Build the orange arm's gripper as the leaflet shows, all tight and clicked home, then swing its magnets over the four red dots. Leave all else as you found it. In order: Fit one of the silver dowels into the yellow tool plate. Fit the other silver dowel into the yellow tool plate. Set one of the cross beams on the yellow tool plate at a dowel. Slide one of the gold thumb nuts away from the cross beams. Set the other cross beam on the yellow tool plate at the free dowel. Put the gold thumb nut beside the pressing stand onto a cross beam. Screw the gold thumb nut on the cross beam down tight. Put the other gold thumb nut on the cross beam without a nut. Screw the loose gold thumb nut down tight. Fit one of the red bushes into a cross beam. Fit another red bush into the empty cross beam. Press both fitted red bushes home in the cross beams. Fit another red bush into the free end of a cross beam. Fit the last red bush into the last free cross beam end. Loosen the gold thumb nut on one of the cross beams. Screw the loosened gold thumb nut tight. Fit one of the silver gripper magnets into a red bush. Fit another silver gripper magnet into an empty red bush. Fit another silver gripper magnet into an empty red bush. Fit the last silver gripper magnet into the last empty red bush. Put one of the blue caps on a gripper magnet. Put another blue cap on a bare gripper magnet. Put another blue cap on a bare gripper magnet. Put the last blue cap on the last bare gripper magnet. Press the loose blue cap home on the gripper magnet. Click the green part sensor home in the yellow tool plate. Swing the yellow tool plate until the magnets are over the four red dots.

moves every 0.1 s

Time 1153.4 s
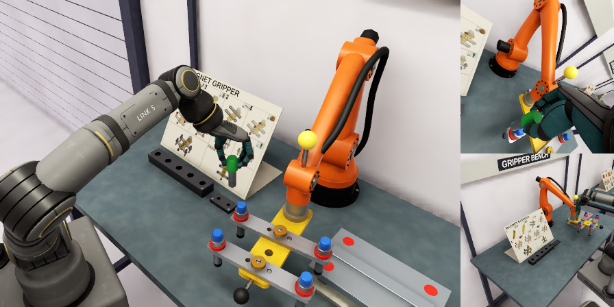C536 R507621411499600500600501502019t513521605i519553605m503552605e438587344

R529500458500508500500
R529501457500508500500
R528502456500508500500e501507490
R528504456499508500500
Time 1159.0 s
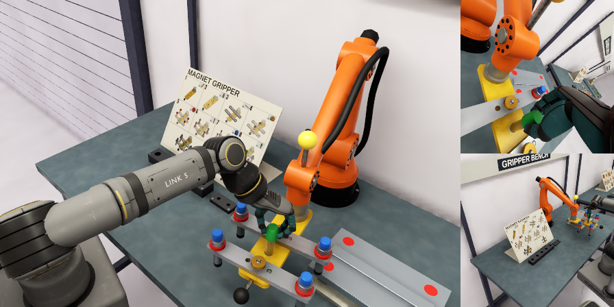C536 R527641381497600498599503487019t512522604i517553605m503553605e440595334

hold
hold
hold
R500500500
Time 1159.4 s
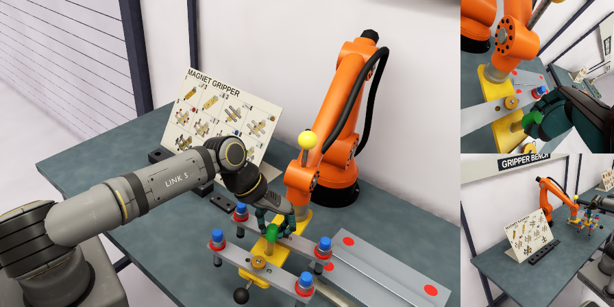C536 R527641381497600498599502487019t511521604i518552606m503553605e440595334

R500501501
R500502501
R500502501
R501502500t502516495i500490497m501492497
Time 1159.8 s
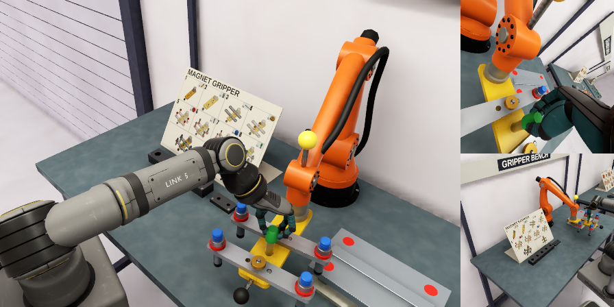C536 R527642381497600498599502487013t511525604i518549605m503553605e440595334

R500502500t504515496i499490497m501493498
R500502500
Rt502512496
R501501500i500496498m500492497
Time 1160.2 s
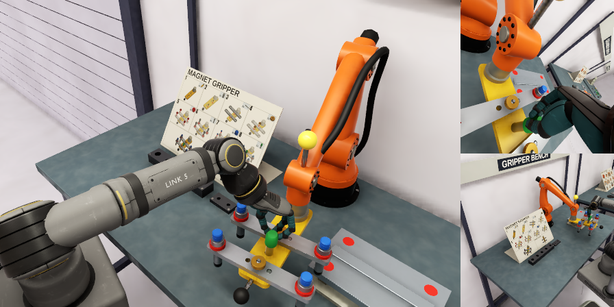C536 R527642381497600498599502487007t513529603i517543603m504553606e440595334

hold
hold
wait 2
Rt501508497i499500500m500494497
Rt500498500i500510502m500502499
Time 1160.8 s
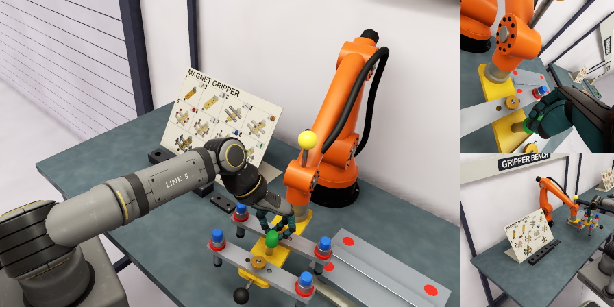C536 R527642381497600498599502487006t513529603i517542603m503553606e440595334

Rt499486501i500520503m500510499
Rt499481502i501524503m500511500
Rt499481501i500519501m500513500
Rt500490500i500510500m500507500
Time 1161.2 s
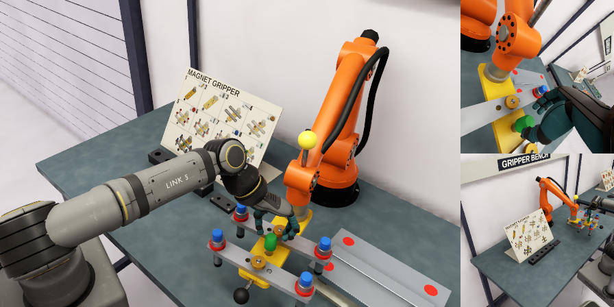C536 R527643381497600498599502487037t513514605i518564606m503564605e440595334

Rt500497500i500504500
hold
hold
hold
Ri500499500
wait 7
Rt500505500i500495500m500495500
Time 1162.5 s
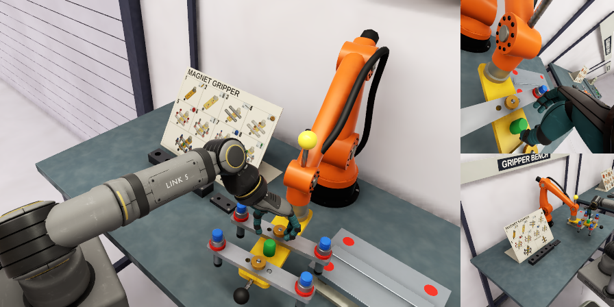C536 R527643381497600498599502487044t513511605i518567606m503567605e440595334

hold
Rt500505500i500495500m500495500
Rt500505500i500494500m500495500
Rt500504500i500494500m500495500
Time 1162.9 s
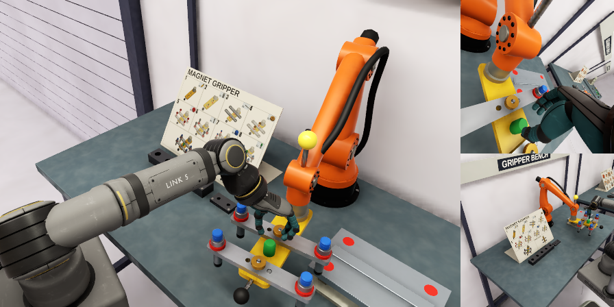C536 R527643381497600498599502487034t513515605i518562606m503562605e440595334

Rt500505500i500494500m500495500
Rt500505500i500494500m500495500
Rt500505500i500494500m500495500
Rt500505500i500494500m500495500
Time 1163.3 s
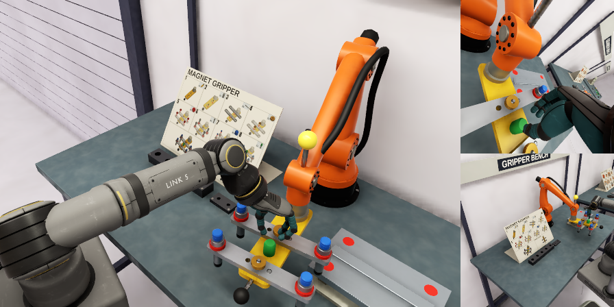C536 R527643381497600498599502487021t513521605i518554606m503556605e440595334

Rt500505500i500494500m500495500
Rt500505500i500494500m500495500
Rt500505500i500493500m500495500
Rt500506500i500493500m500495500
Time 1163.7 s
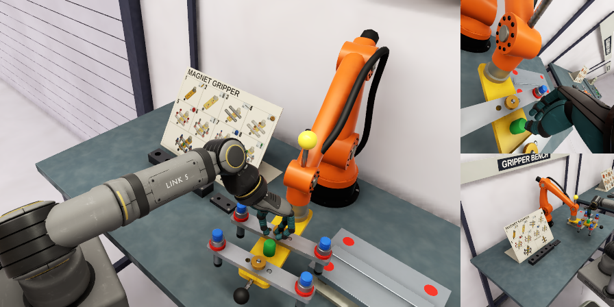C536 R527643381497600498599502487009t513527605i518547606m503550605e440595334

Rt500506500i500494499m500495500
Rt500506500m500495500
Rt500506500m500495500
R500501500t500504498i500497499m500498499
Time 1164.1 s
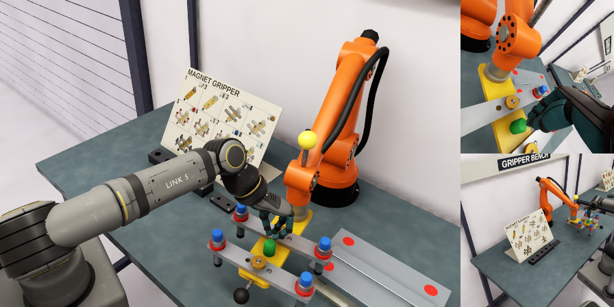C536 R527643381497600498599502487000t513532605i518542605m503545606e440595334

R499502500501500499500t501515494i499491496m500495497e499503496
R498502500t503525487i498483492m501492495
R498503500t505532482i497478488m501490494
R498503499501500499500t505529483m501491495
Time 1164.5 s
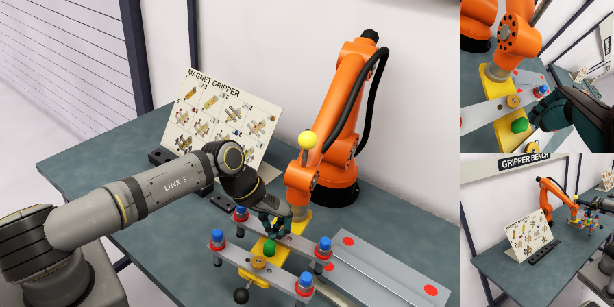C536 R527643381498600499599502487000t511539603i518541605m504541604e440595333

R499504499
R499505499501500499500i497482489
R500506500t506525485
R500506500
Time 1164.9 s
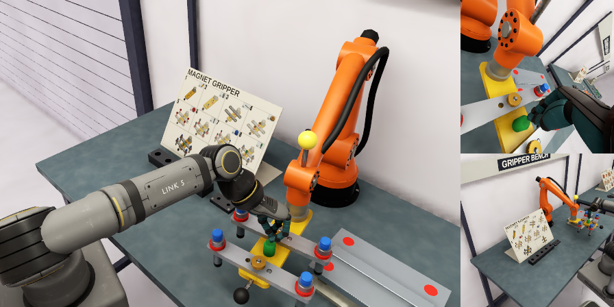C536 R526645381499600500599501487000t511541602i518538604m503541604e439596332

R501505501
R501504501i497483490
hold
R500502501
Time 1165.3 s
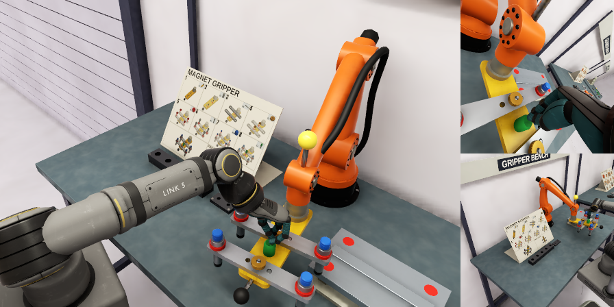C536 R527646381499600500599501487000t511541602i518538604m503541604e439596332

hold
hold
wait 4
R501501500
R501503500
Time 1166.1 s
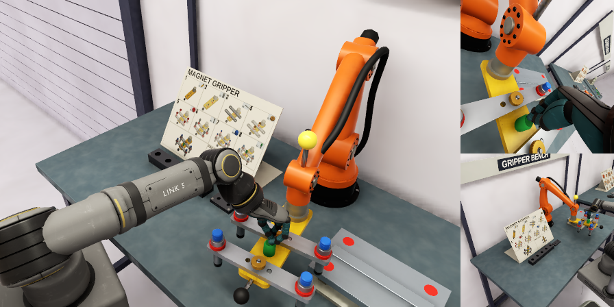C536 R526647381499600500599501487000t511541602i518538604m503541604e439596332

R500504500
R500504500
R500504500
R501504500
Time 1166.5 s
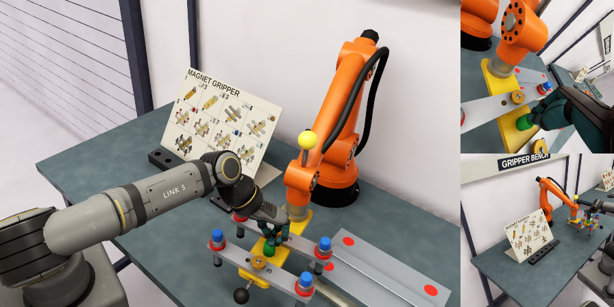C536 R526648381499600500599501487000t511541602i518538604m503541604e439596332

R501505500
R500506500
R499507501
R499508501
R500509501
hold
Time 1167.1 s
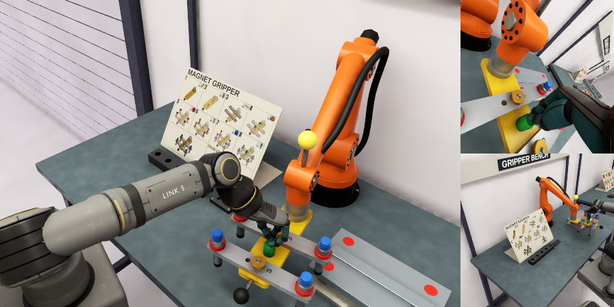C536 R526649381500600500599500487000t511541602i518537604m503541603e439596332

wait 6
R500510501
R500511501
R501512501
R501513501
Rm501492496
hold
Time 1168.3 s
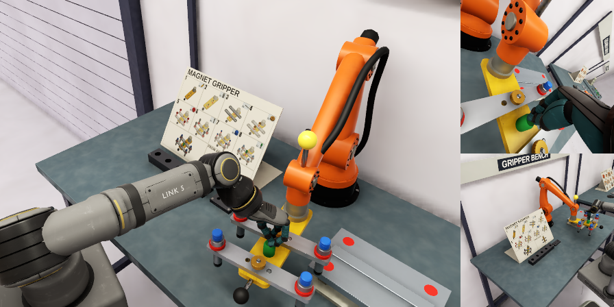C536 R526649381500600500599500487000t511541602i518537604m503541603e439596332

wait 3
R501511501
R501509501
R501506501
R501503501
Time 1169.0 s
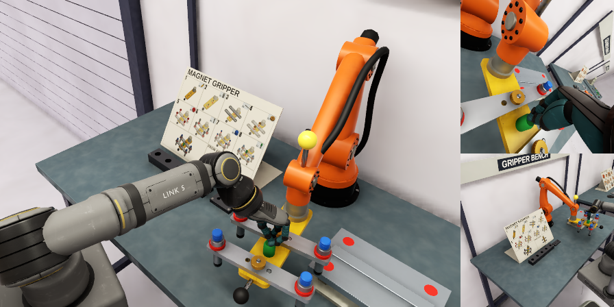C536 R526649381500600500599500487000t511541602i518537604m504541604e439596332

R501500501
R501497502500500500500e500501499
R501495502
R501494501m500491495
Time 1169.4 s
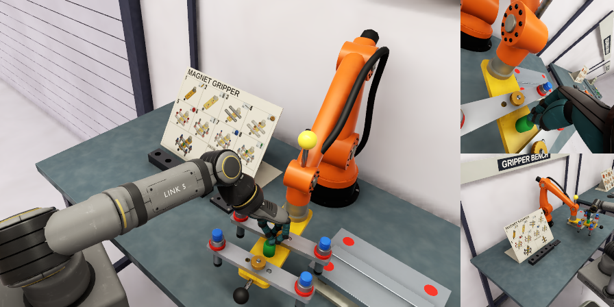C536 R527648381500600500599500487000t511541602i518537604m504541604e439596332

R500494500
hold
R500498500
hold
hold
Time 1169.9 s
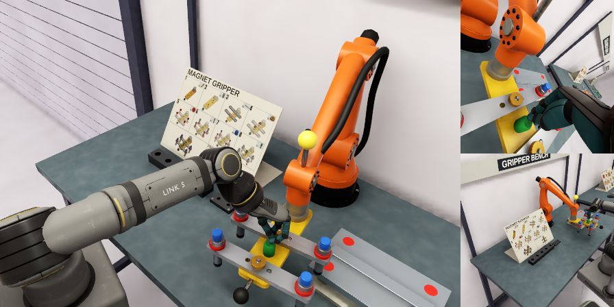C536 R527646381500600500599500487000t511542602i518537604m503541604e439596332

Rt505520488i498487492m502495496
Rt503501498i500503500m501506500
Rt502477503i501523503m499521502
Rt501469503i500527502m500523502
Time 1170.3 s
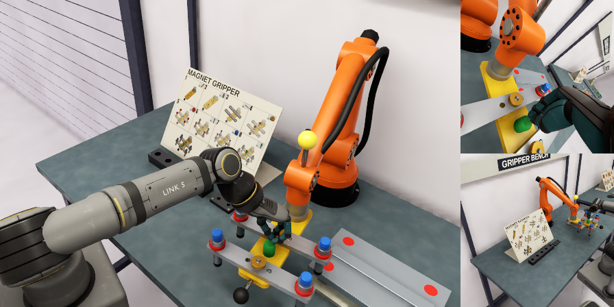C536 R527646381500600500599500487003t512534603i519548606m503552605e439596332

Ri500524501m500518501
Ri499514499m501511500
hold
hold
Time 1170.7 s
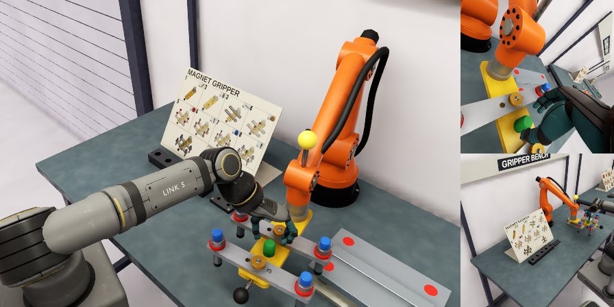C536 R527646381500600500599500487043t512511605i518568605m504567605e439596332

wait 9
R500501500
R500504499
R500506499
R501509499
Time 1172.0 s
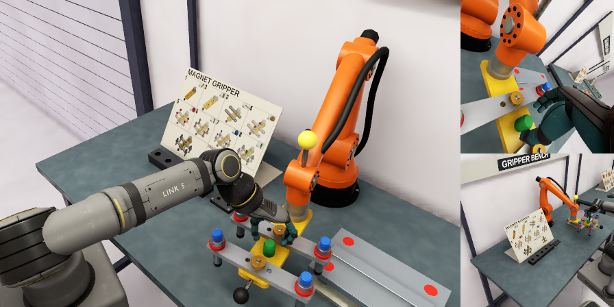C536 R526647381500600500599500487044t512511605i518568605m504567605e439596332

R501509500
R501510501
R501510501
R500509501
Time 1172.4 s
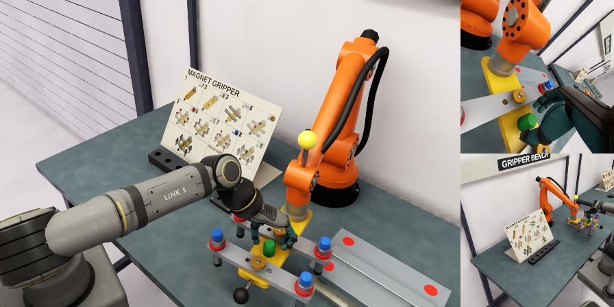C536 R527650381500600500599500487044t512511605i518568605m504567605e439596332

R500508500
R500505500
R500504500
hold
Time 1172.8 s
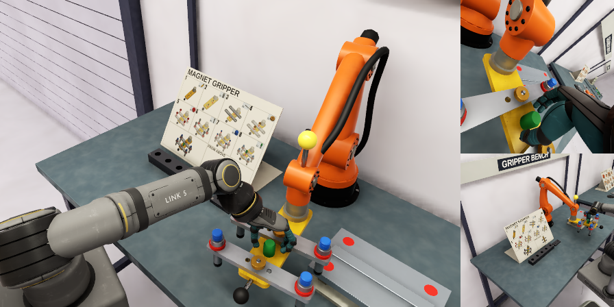C536 R527653381500600500599500487044t512511605i518568605m504567605e440597332

hold
hold
Rt501504500i500497500m500497500
Rt501506500i500495500m500495500
Ri500495500
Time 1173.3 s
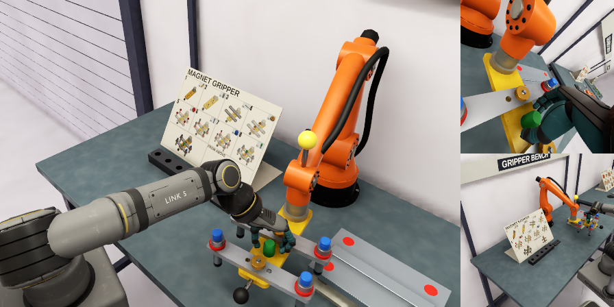C536 R526653381500600500599500487037t513514605i518565605m504564605e440597332

Rt500505500i500495500m500495500
Rt500504500i500495500m500495500
Rt500504500i500495500m500495500
Rt500504500i500495500m500495500
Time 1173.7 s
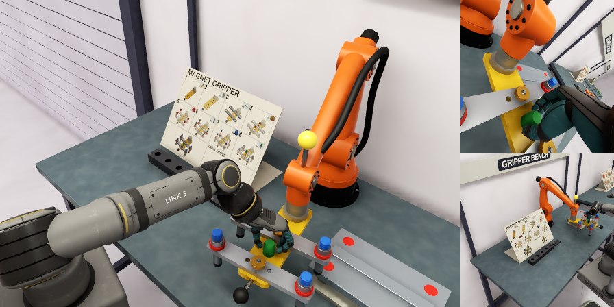C536 R526653381500600500599500487027t513519605i518559605m504558605e440597332

Rt500505500i500495500m500495500
Rt500505500i500495500m500495500
Rt499500500i500495500m500495500
Rt500502499i500499499m500499499
Rt500507498i500497499m500499499
Rt501512497i500495498m500498498
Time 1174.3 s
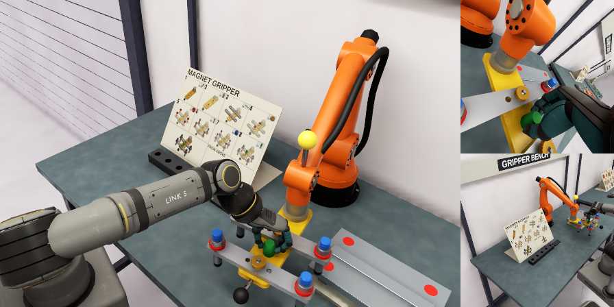C536 R527653381500600500599500487022t513521605i518555605m504555606e440597332

Rt501512497i500493498m500497499
hold
Rm500496499
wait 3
R500498500
hold
R500497500
R500497501
R500496501
hold
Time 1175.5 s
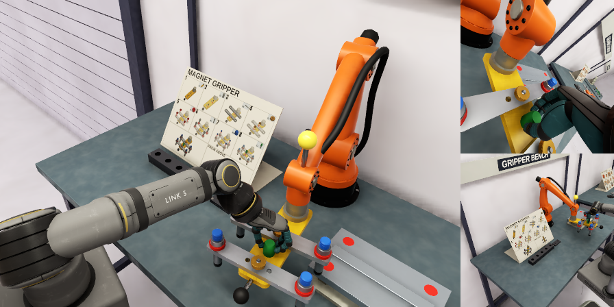C536 R526653381500600500599500487020t513522604i518555605m504555605e439596332

hold
R501497500
hold
hold
R500497500
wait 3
Rt500506499i499497499m500498499
Rt500499500i500499500m500499500
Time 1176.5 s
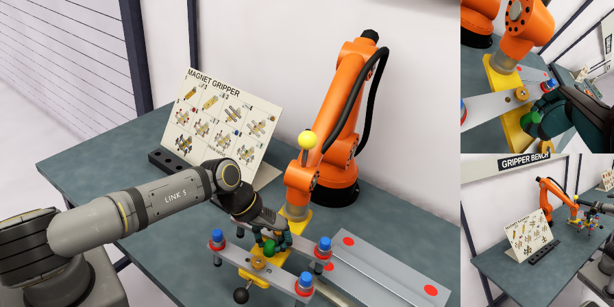C536 R526652381500600500599500487020t513522605i518555605m504555605e439596332

Ri500501500m500501500
Rt500498500i500502500m500502500
Rt500498500i500502500m500503500
Rt500497500i500503500m500503500
Rt500492500i500508500m500509500
